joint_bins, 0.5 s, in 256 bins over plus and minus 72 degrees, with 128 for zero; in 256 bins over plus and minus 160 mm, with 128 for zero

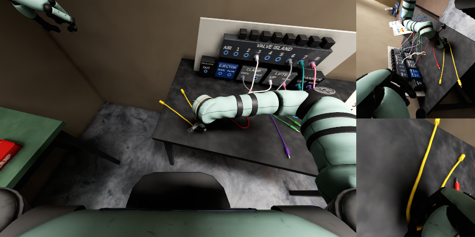R joints 72 45 -80 121 89 -110 103, 376 -114 18, -29 -36 -89, 87 28 -40, 0, tips 14 30 92, 16 43 92, 5 38 53. L joints 70 82 -23 97 149 -101 -27, 477 290 376, 42 -1 -91, 0 100 -1, 12, tips 14 -22 90, 14 -57 91, 6 -36 62. Torso joints 259. Base. Head 0 52. Camera 123 1 520, 52 0 -85, 0 -100 0

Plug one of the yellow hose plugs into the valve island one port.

125 128 129 129 126 126 129 1 128 128 128 128 128 128 128 128 128 128 128 128 128 128 128 128 39 128 128 128 128 128 128 128 128 128 127 128 128 128 128 128
